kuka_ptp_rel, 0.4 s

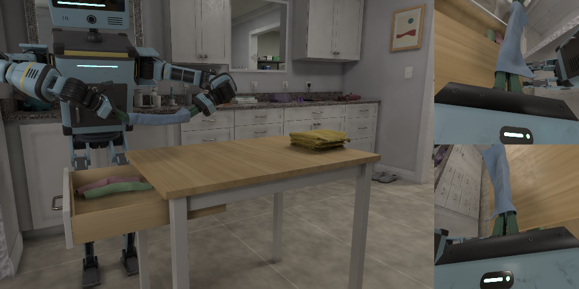R joints 113 24 -105 85 151 -39 123, 507 58 915, -18 84 -50, 94 0 -34, 4. L joints 94 58 -77 77 141 -81 109, 509 278 913, -19 -84 -50, -94 0 35, 6. Torso joints 406. Base. Camera 1630 -150 1017, -87 45 -18, 46 89 -1

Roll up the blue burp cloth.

R: PTP_REL {A1 -3.19, A2 -0.23, A3 2.01, A4 1.92, A5 -8.87, A6 4.86, A7 0.54}
R: GRIP(3.0)
L: PTP_REL {A1 -2.57, A2 2.02, A3 0.68, A4 1.50, A5 -1.27, A6 3.63, A7 -6.84}
L: GRIP(5.4)
SET_torso({t1 -0.9})
